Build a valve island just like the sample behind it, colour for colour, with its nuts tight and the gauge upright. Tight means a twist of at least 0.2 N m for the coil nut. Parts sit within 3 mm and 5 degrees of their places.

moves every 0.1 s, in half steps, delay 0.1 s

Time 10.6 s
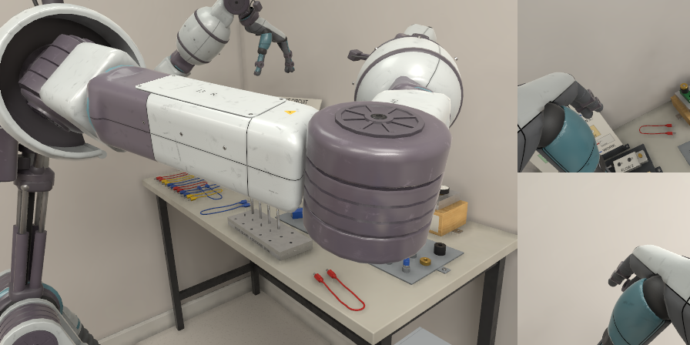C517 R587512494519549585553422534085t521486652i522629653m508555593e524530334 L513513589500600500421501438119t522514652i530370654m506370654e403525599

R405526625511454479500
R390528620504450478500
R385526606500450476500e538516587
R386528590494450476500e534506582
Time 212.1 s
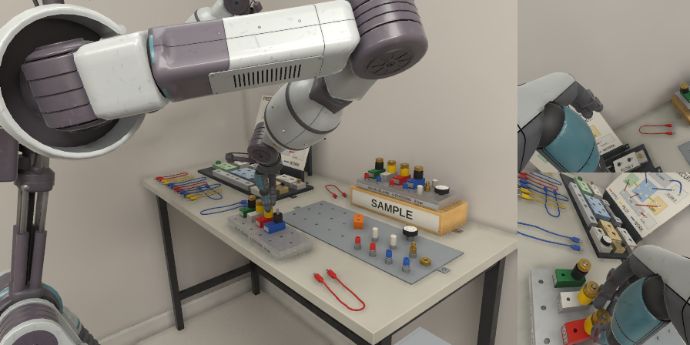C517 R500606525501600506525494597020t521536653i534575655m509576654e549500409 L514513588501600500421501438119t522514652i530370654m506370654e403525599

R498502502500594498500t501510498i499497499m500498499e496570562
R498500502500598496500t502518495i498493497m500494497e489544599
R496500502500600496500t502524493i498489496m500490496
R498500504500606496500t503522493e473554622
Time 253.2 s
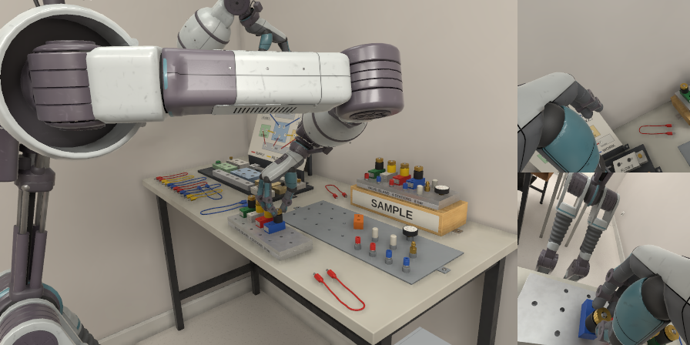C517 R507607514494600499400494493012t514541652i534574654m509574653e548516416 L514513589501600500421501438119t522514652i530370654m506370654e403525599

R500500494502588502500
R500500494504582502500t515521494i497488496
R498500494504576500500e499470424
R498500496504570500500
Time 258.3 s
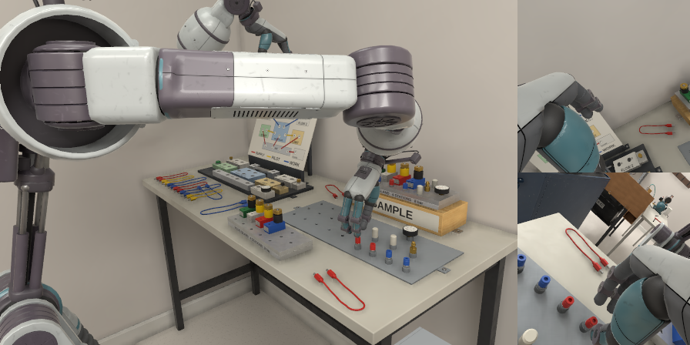C517 R559612488491600501428494430027t521534653i534582654m509581654e548517414 L514513589501600500421501438119t522514652i530370654m506370654e403525599

R500516500t500505500i499495500m500496500
R500522500m500496500
R500522500t501510498i500496499m500496499
R500522500t500501500i500499500m500499500
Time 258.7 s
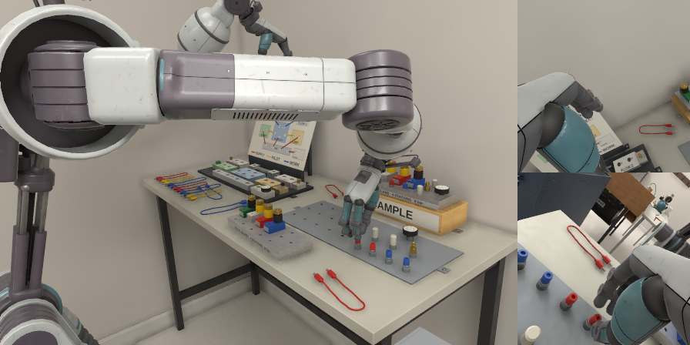C517 R559616488491600501428494430018t521539653i533577654m509578654e548518415 L514513589501600500421501438119t522514652i530370654m506370654e403525599

R500516500
R500508500
Rt500498500
hold
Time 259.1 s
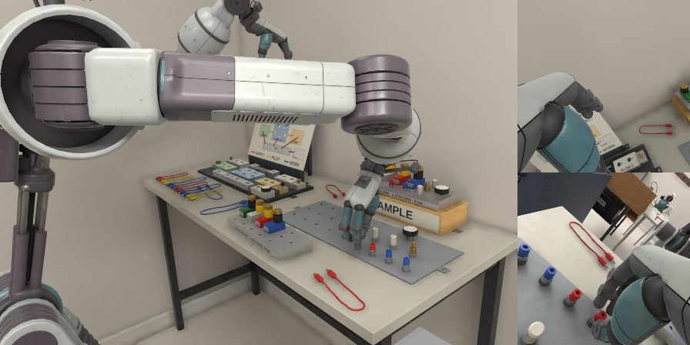C517 R559619488491600501428494430017t521540653i533577655m509577654e548520416 L514513589501600500421501438119t522514652i530370654m506370654e403525599

hold
Rt500504500i500497500m500497500
Rt500505500i500495500m500496500
Rm500496500
Rt500504500i500495500m500496500
Rt500504500i500495500m500496500
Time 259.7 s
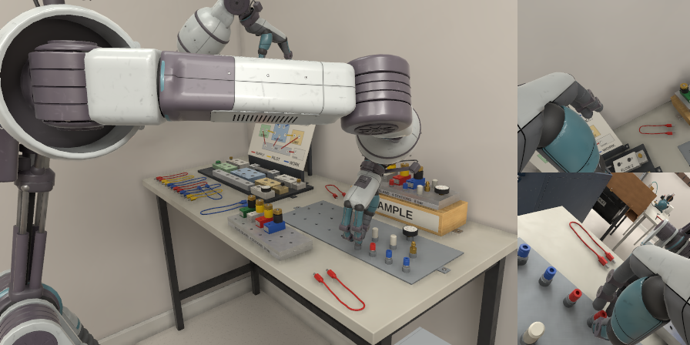C517 R559619488491600501428494430008t522544653i533572655m509573654e548520416 L514513589500600500421501438119t522514652i530370654m506370654e403525599

Rt500499500i500499500m500495500
Rm500495500
Rm500495500
Rt500505499i500497499m500501499
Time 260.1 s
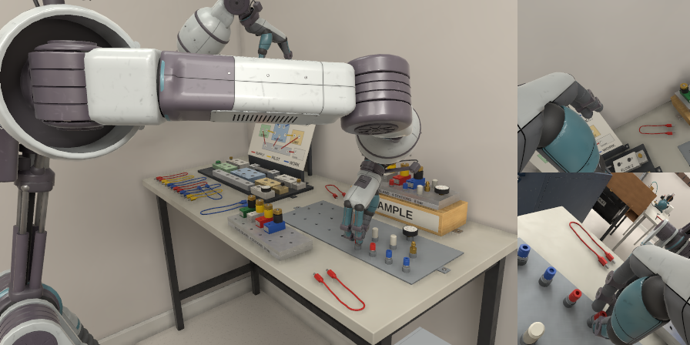C517 R559619488491600501428494430006t521543654i534571655m509568655e548520416 L514513589501600500421501438119t522514652i530370654m506370654e403525599

Rt500509498i500495499m500500499
R500498500t500507498i500497499m500501499
R500496500i499497499m500498499
R500490500t501505499i499497499
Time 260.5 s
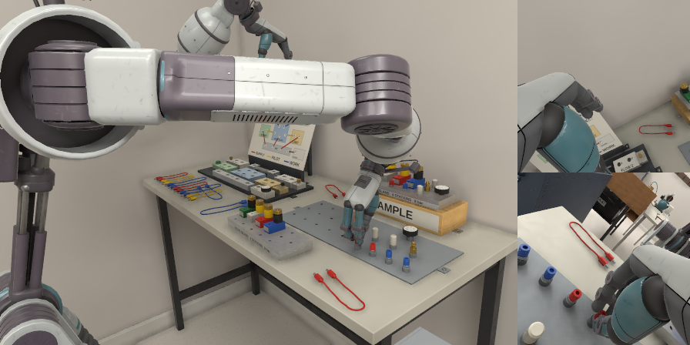C517 R559618488491600501428494430003t521546653i534570655m509569654e548520415 L514513589500600500421501438119t522514652i530370654m506370654e403525599

R500484500t501506499i499496499m500497499
R498478502
R494472504500498500500
R481454511500492500500
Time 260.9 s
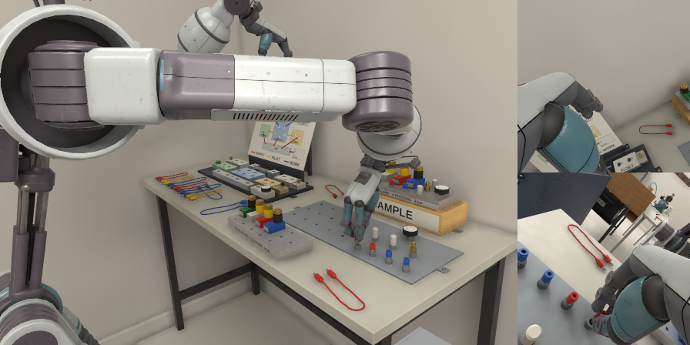C517 R559615488491600501429494430002t521546653i534570655m509568654e548518415 L514513589501600500421501438119t522514652i530370654m506370654e403525599

R460428525500486500500
R435418539500478500500e500452522
R414422552498472500500t501507498i499496499e497454540
R400442561498468502500t501508497i499495498m500497498e494468557
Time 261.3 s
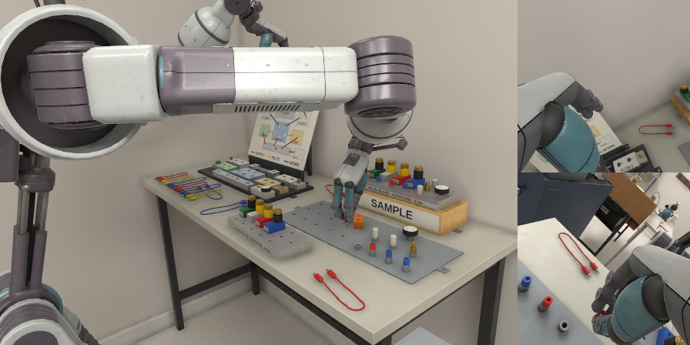C517 R551602493491600501436495424002t522546653i534570655m509568654e549511416 L514513589500600500421501438119t522514652i530370654m506370654e403525599

R394470564498466502500t501509497m500496498e489480571
R396488564500464502500e482464587
R396494564500464502500e477466594
R394500562500466502500e475486594
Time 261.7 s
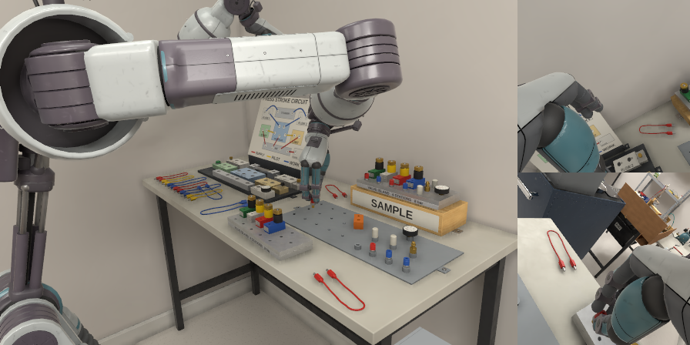C517 R529594506492600498457494410001t522547653i534569654m509568654e546504430 L514513589500600500421501438119t522514652i530370654m506370654e403525599

R394500562500466502500t500507498m500497499
R396500564500466500500t500506498i499496499m500498499
R394502562500466500500e451476606
R394514562500466502500t500505498e444474610
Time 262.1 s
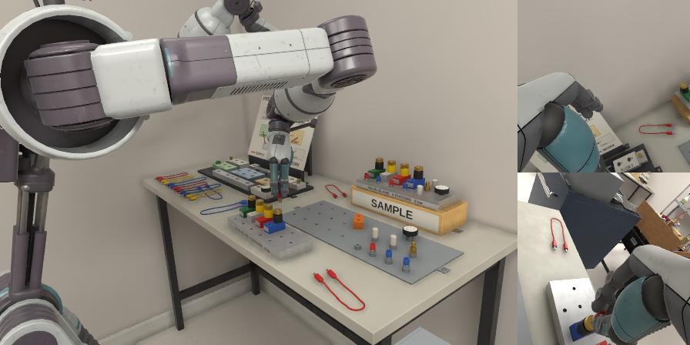C517 R507594519492600495481494402002t522547653i534569655m509568654e540502450 L514513589500600500421501438119t522514652i530370654m506370654e403525599

R396528564500466500500t501506498e439498607
R400552557500466500500e439532599
R410562553502470500500e438542589
R429558543502476502500t501507498
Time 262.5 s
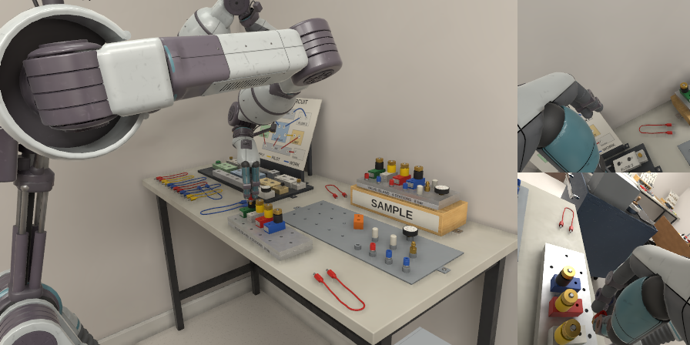C517 R485600531494600493506493400002t522546653i534569655m509568654e527502473 L513513589500600500421500438119t522514652i530370654m506370654e403525599

R452544528502484502500t501508498i499495498m500497499
R475524514502492500500t501509498
hold
Rt500506498i499497499m499498499
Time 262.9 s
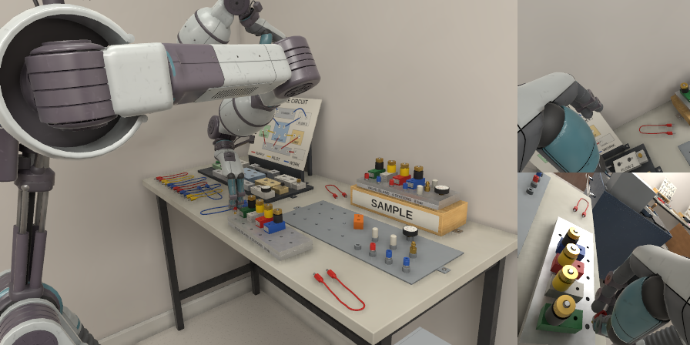C517 R473610538494600492519494402002t522546653i534569654m509568654e518509484 L514513589500600500421501438119t522514652i530370654m506370654e403525599

hold
R500502500i499496499
hold
hold
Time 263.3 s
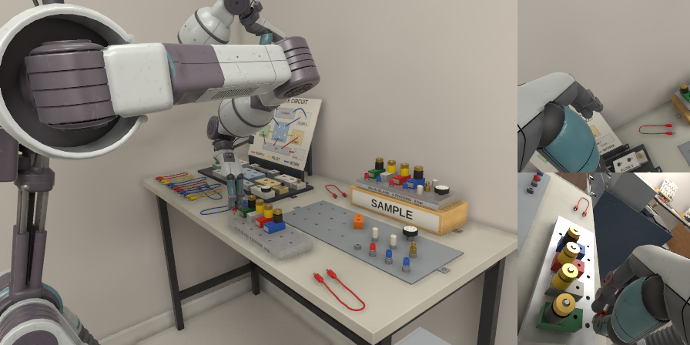C517 R473610538494600493519494402002t521547653i534569655m508568654e518509484 L514513589500600500421501438119t522514652i530370654m506370654e403525599

hold
hold
R500504502499500492500
R500510506499500488500
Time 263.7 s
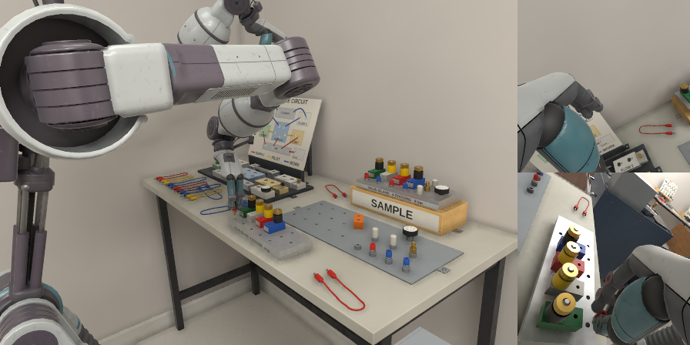C517 R473610538496600493519494402002t521546653i534569655m508568654e518509485 L514513589500600500421501438119t522514652i530370654m506370654e403525599

R498514506497500490500e487512515
R498512502e496522502
R500510500e502520498
R502504500
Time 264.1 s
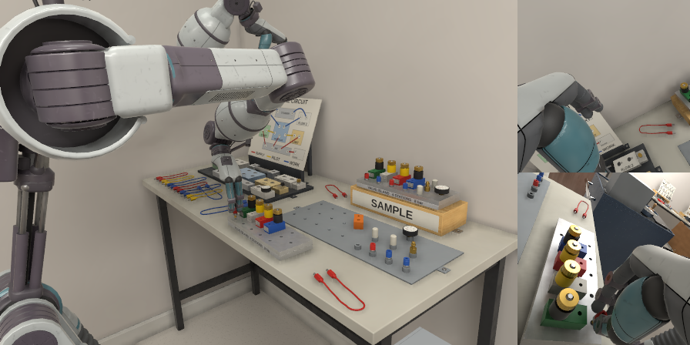C517 R473613539500600491519492402002t521546653i534569655m508568654e516512486 L514513589501600500421501438119t522514652i530370654m506370654e403525599

R500504498
hold
hold
hold
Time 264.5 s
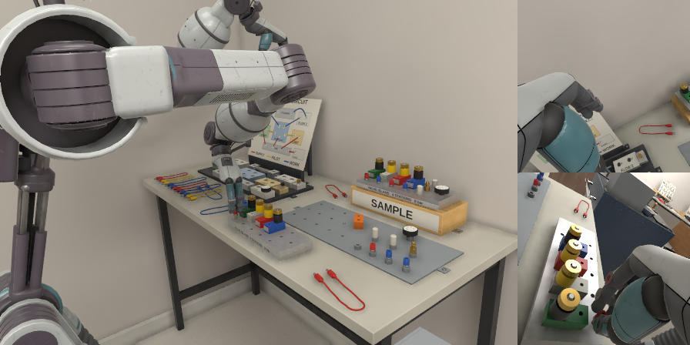C517 R473613539500600492519492402002t521546653i534569655m508568654e516512486 L514513589501600500421501438119t522514652i530370654m506370654e403525599

hold
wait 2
R500502500
R500506498
R500508496t501505499
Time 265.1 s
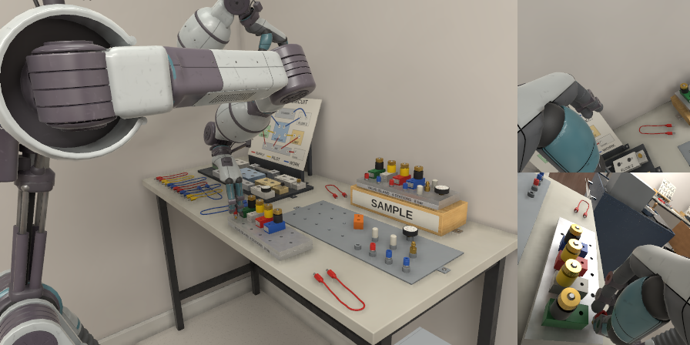C517 R473614538500600492519492402002t521547653i534569655m508568654e516513486 L514513589501600500421501438119t522514652i530370654m506370654e403525599

R500508498
R500508500i498495498
Rt501507498
Rt502508498
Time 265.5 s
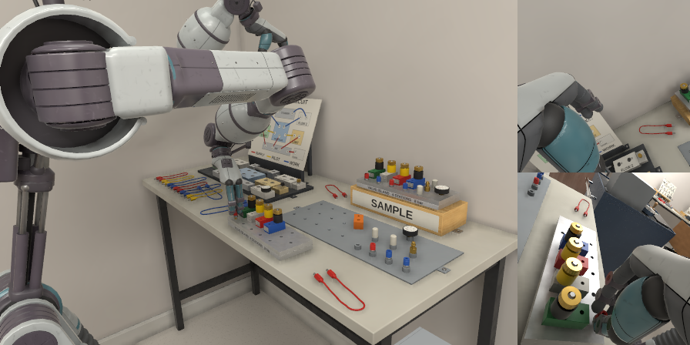C517 R473615538501600492519492402002t521546653i533568654m508568654e516513486 L514513589501600500421501438119t522514652i530370654m506370654e403525599

Ri499495498
hold
R500506498t502510497i499493498m500497499
Rt502515495i498491497m500495498
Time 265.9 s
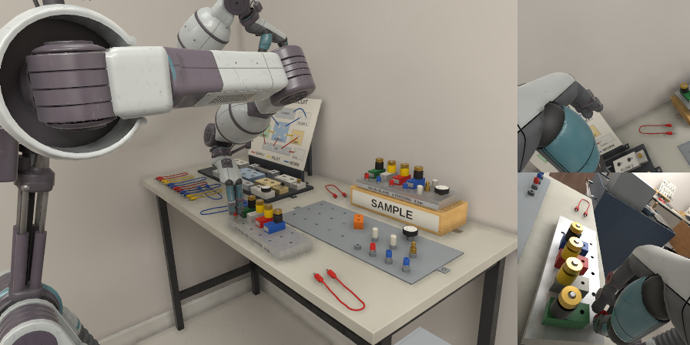C517 R473615538501600492519492402001t521547653i533569654m508568654e516513486 L514513589500600500421501438119t522514652i530370654m506370654e403525599

R500508500m500494498
R500514502t502515495i498491496
R498518500i498490496
R498524498e500522498
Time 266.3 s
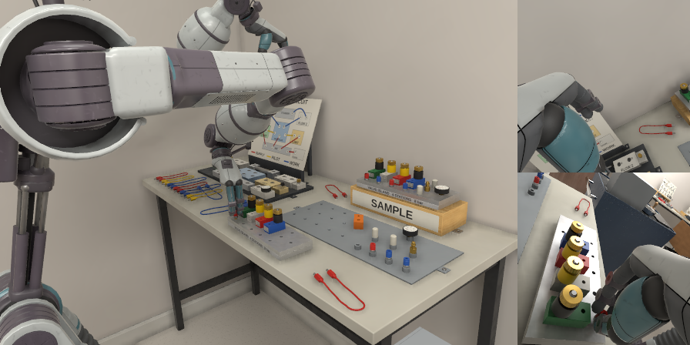C517 R473615539501600492519492402000t521547653i534568654m508567654e516514486 L514513589501600500421501438119t522514652i530370654m506370654e403525599

R500526498t502516494i498493497m500494497e502530494
Re502526496
hold
R502516498
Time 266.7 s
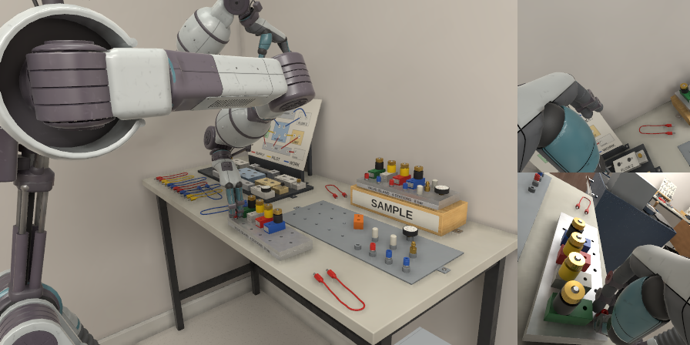C517 R473617539500600492519492402000t522548652i534569654m509567653e516517486 L514513589501600500421501438119t522514652i530370654m506370654e403525599

hold
R502514498
R502508500
R502504500
R502500500
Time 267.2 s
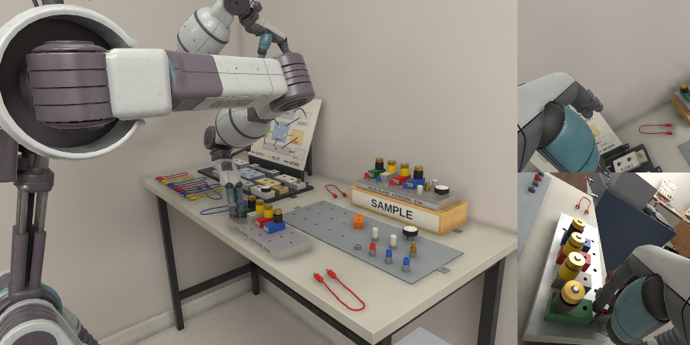C517 R473617539500600492519492402000t522548652i534569654m509567653e516517486 L514513589500600500421501438119t522514652i530370654m506370654e403525599

R502498500
hold
hold
hold
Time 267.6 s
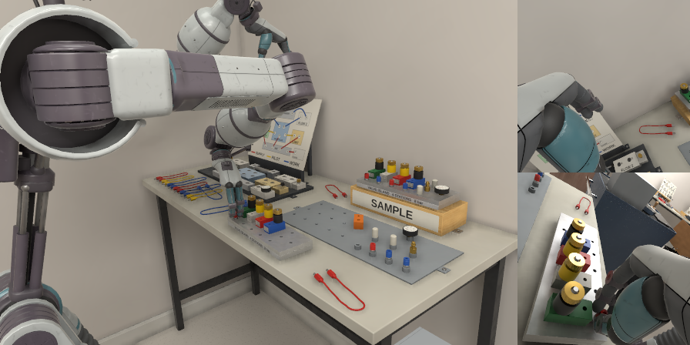C517 R473617539500600492519492402000t522548652i534569654m509567653e516517486 L514513589501600500421501438119t522514652i530370654m506370654e403525599

hold
Rt501512496i499494498m500495498
Rt500504499i500498499m500498499
R500502500t500499500i500501500m500501500
hold
Rt500499500i499501500m500501500
Ri499501500m500501500
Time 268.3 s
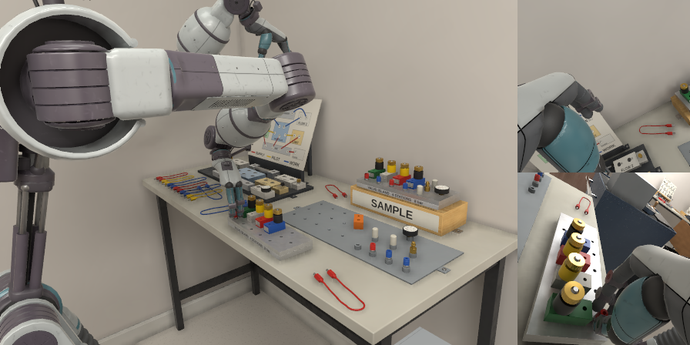C517 R473617539500600492519492402004t522546653i534571654m509569653e516517486 L514513589501600500421501438119t522514652i530370654m506370654e403525599

Rt500497500i500503500m500504500
Rt500494500i500505500m500508501
Rt500494500i500506500m501509501
Ri500504500
R500500500i500501500m500502500
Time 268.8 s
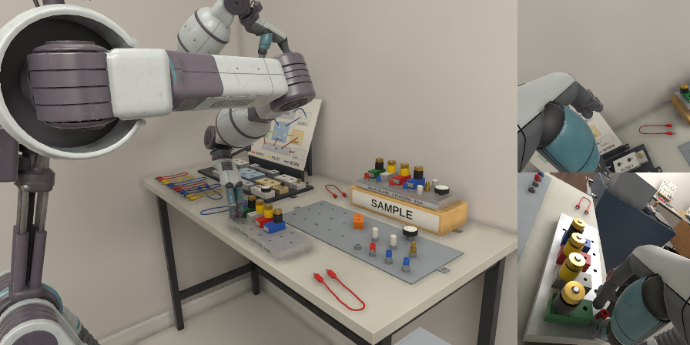C517 R473617539500600492519492402015t521541653i534576654m509576654e516517486 L514513589501600500421501438119t522514652i530370654m506370654e403525599

Rm500499500
hold
hold
R500496500
R500486500
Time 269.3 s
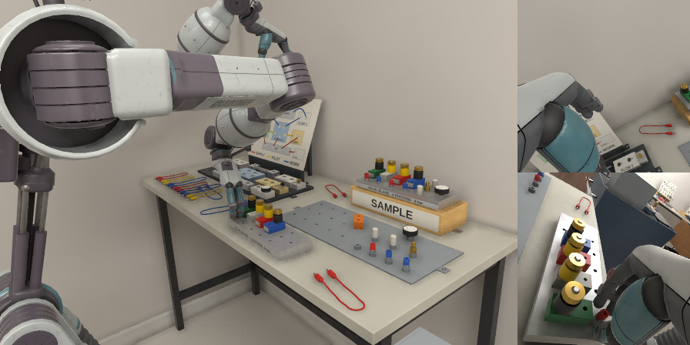C517 R473617539500600492519492402017t521539653i534577654m509577654e516517486 L514513589501600500421501438119t522514652i530370654m506370654e403525599

R502470500
R506446496
R513426491
R532430478500498502500
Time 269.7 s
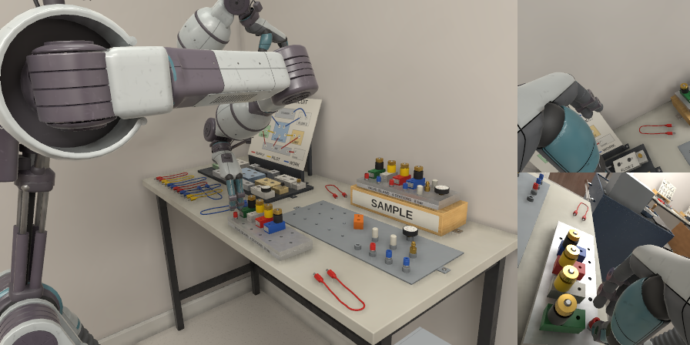C517 R474608538501600492519492402017t521539653i534577654m509577654e518513485 L514513589501600500421501438119t522514652i530370654m506370654e403525599

R554448464
R577472450500496502500
R592490439498494502500
R600498435498496502500e551474422
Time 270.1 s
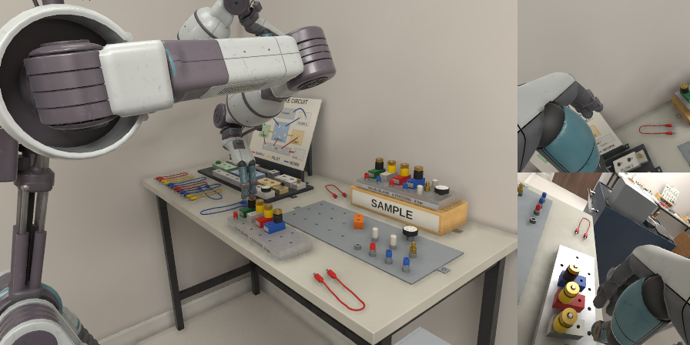C517 R489598528499600492522493403017t521539653i534577654m509577654e529503470 L514513589501600500421501438119t522514652i530370654m506370654e403525599

R600500435500496502500e537446431
R598498435500494502500e533444431
R596496435e533464425
R597502433498496500500
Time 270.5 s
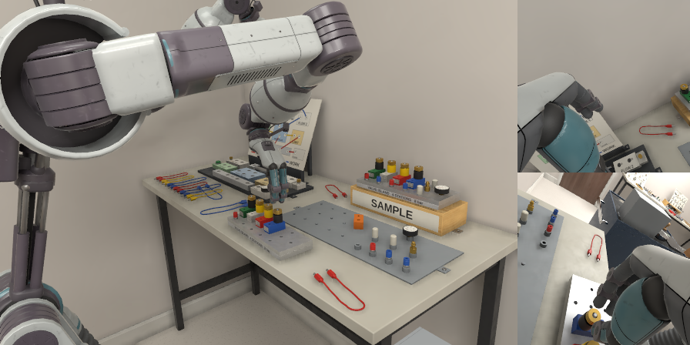C517 R510598514498600492525493403017t521539653i534577654m509577654e537494454 L513513589501600500421501438119t522514652i530370654m506370654e403525599

R602500435500494500500
R600500435500494502500
R597502433
R598500435498496500500e519486426
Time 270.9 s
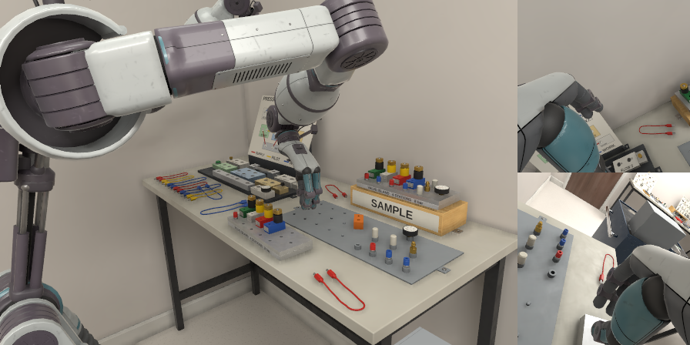C517 R529598502496600493528494404017t521539653i534577654m509577654e543493440 L514513589501600500421501438119t522514652i530370654m506370654e403525599

R598504435498494500500e515486429
R598516437500494500500
R598532435500494500500e515524429
R590550439
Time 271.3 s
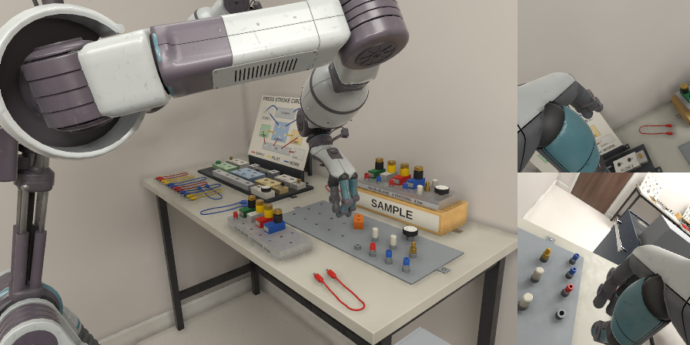C517 R552602487495600492533494406017t521539653i534577654m509577654e547493421 L513513589501600500421501438119t522514652i530370654m506370654e403525599

R578560446500496500500
R556550464
R532534478500498498500
R514514493
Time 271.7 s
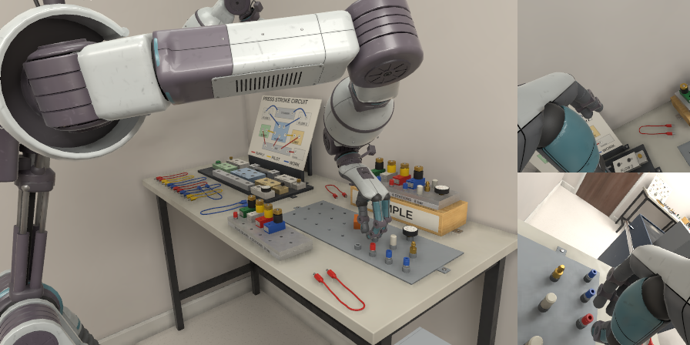C517 R565611478494600492534494406017t521539653i534577654m509577654e548498415 L514513589500600500421501438119t522514652i530370654m506370654e403525599

hold
R498502500
hold
hold
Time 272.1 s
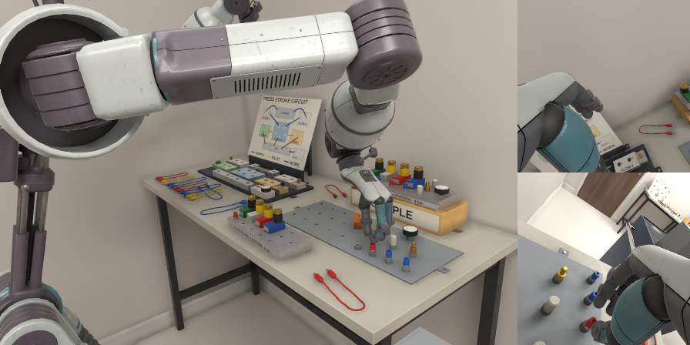C517 R566613478495600492535494406017t521539653i534577654m509577654e548499414 L514513589501600500421501438119t522514652i530370654m506370654e403525599

hold
hold
R500508500
R500516500
R500524500
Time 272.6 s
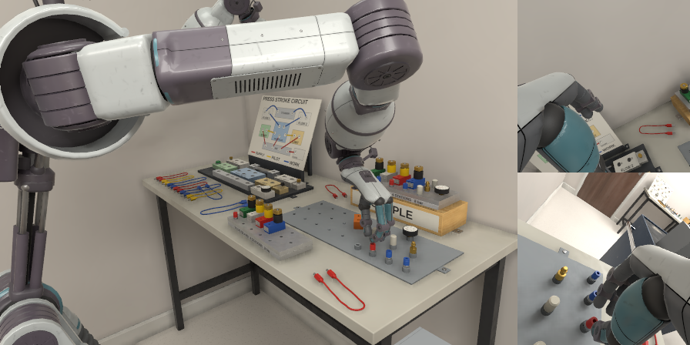C517 R566614478495600492535494406017t521539653i534577654m509577654e549500415 L514513589501600500421501438119t522514652i530370654m506370654e403525599

R500524500
R500522500
R500516500
R500508500
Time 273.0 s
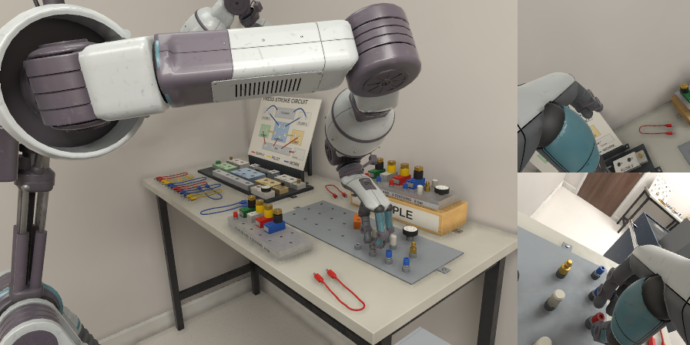C517 R566618478495600492535494406017t521539653i534577654m509577654e549503416 L514513589500600500421501438119t522514652i530370654m506370654e403525599

hold
R500500500
hold
Ri500499500m500499500
Rt500503500i500495500m500496500
Rm500496500
